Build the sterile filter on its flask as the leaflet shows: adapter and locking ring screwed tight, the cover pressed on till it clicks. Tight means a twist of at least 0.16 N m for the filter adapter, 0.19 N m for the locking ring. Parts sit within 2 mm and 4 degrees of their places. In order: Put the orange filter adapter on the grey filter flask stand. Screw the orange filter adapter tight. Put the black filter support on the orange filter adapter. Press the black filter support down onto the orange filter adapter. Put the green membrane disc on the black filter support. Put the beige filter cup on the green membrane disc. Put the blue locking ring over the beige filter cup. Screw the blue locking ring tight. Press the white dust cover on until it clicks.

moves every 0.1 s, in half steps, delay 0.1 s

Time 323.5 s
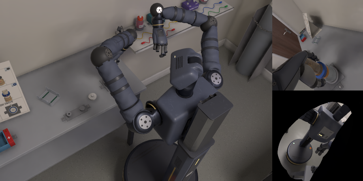C551 R553750519500600500526500403043t515518625i523576625m506576625r490540566l479539560e618721547 L485775513500600500591500542064t515493624i521413625m504414625r487413621l473411609e478703454

hold
L502500499500502500500t500492500i500508500m500508500r500505500l500505500
L502500499500504500500t500497500i500502500m500501500r500506500l500506500
L500500500500508500500t500490500i500505500m500502500r500506500l500505499
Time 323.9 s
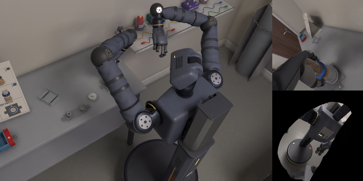C551 R553750519500600500526500403043t515518625i523576625m506576625r490540566l479539560e618721547 L485776513500600500591500542058t515490624i521417625m504416626r487416621l473415610e478703454

L500500500500514500500t501485499i500506500m500503499
L502500499500530500500t501478497i500512499m500507499r500503500l500502500
L502500499500548500500m500507499l500502500
L501500497500576500500t500480496i500513499m500509499r500504500l500504500
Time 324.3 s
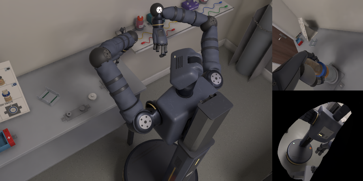C551 R553750519500600500526500403043t515518625i523576625m506576625r490540566l479539560e618721547 L485776513500600500597500525052t516484625i521418625m504416625r488421621l473419609e477702452

L501500497500602500500t500480496
L501500497500612500500e436510418
L500500496500614500500t500479496
L500500496500616500500e429540406
